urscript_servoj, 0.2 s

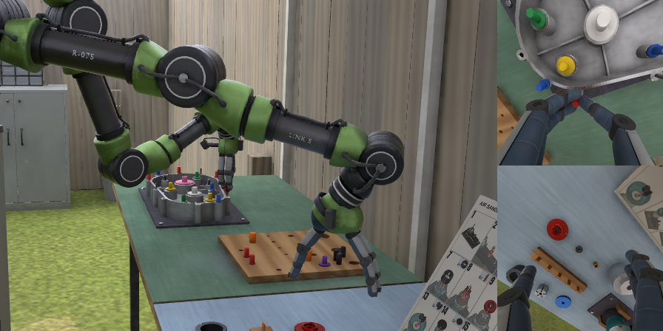R joints 3 72 3 11 -114 18, 707 -236 134, 0 -1 -100, 94 -34 0, 126, tips 0 -75 146, 12 74 147, -12 74 147. L joints 45 13 105 -20 -89 -147, 409 582 101, 0 -9 -100, 14 99 -9, 0, tips 0 7 145, 12 -7 146, -12 -12 147. Torso joints 655. Base. Camera 668 -1392 567, -10 97 -20, 99 11 3
servoj([0.0562, 1.2646, 0.0566, 0.1974, -1.9896, 0.3094]) # right
rq_move(0) # right
set_thumb([0.000, -0.075, 0.146]) # right
set_index([0.012, 0.074, 0.147]) # right
set_middle([-0.012, 0.074, 0.147]) # right
servoj([0.7769, 0.2329, 1.8373, -0.3474, -1.5561, -2.5662]) # left
rq_move(255) # left
set_thumb([0.000, 0.007, 0.145]) # left
set_index([0.012, -0.007, 0.146]) # left
set_middle([-0.012, -0.012, 0.147]) # left
set_torso([0.655])
set_base([0.000, 0.000, 0.0000])

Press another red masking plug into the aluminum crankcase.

servoj([0.7795, 0.2264, 1.8282, -0.3400, -1.5420, -2.5601]) # left
set_thumb([0.000, 0.004, 0.144]) # left
set_middle([-0.012, -0.009, 0.146]) # left
set_base([0.000, 0.000, 0.0003])
